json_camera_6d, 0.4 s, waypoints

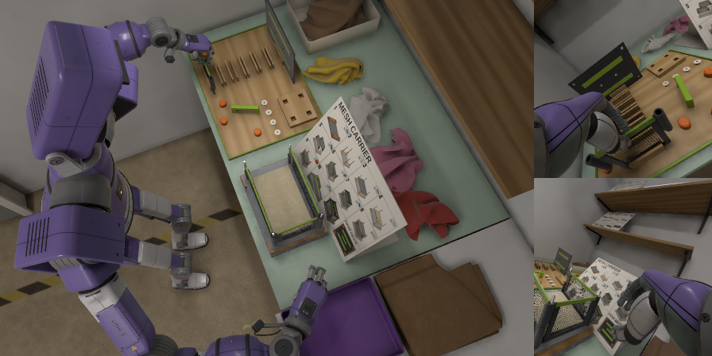R 110 264 1156, 14 -21 97, 52 -81 -26, 34, tips 15 23 124, 24 71 125, 6 71 125, -10 40 66. L -219 -403 1537, 5 35 94, -93 36 -8, 0, tips 15 -41 124, 24 -55 126, 6 -55 125, -10 -40 65. Base. Camera 1414, -5 -35 -94
{"right": {"position": [0.110, 0.264, 1.156], "rotation": [-0.841, -0.541, 0.004, 0.522, -0.813, -0.257], "gripper": 0.034, "thumb": [0.015, 0.023, 0.124], "index": [0.024, 0.071, 0.125], "middle": [0.006, 0.071, 0.125], "ring": [-0.010, 0.040, 0.066]}, "left": {"position": [-0.219, -0.403, 1.537], "rotation": [0.360, 0.868, -0.343, -0.931, 0.355, -0.078], "gripper": 0.000, "thumb": [0.015, -0.041, 0.124], "index": [0.024, -0.055, 0.126], "middle": [0.006, -0.055, 0.125], "ring": [-0.010, -0.040, 0.065]}, "base": [0.000, 0.000, 0.000]}

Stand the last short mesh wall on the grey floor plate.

{"right": {"position": [0.110, 0.263, 1.155], "rotation": [-0.841, -0.541, 0.004, 0.522, -0.813, -0.257], "gripper": 0.034, "thumb": [0.015, 0.022, 0.124], "index": [0.024, 0.071, 0.125], "middle": [0.006, 0.071, 0.125], "ring": [-0.010, 0.041, 0.066]}, "left": {"position": [-0.212, -0.406, 1.488], "rotation": [0.359, 0.870, -0.336, -0.932, 0.353, -0.084], "gripper": 0.000, "thumb": [0.022, -0.083, 0.097], "index": [0.018, -0.032, 0.114], "middle": [0.005, -0.035, 0.112], "ring": [-0.010, -0.040, 0.061]}, "base": [-0.001, 0.000, 0.000]}
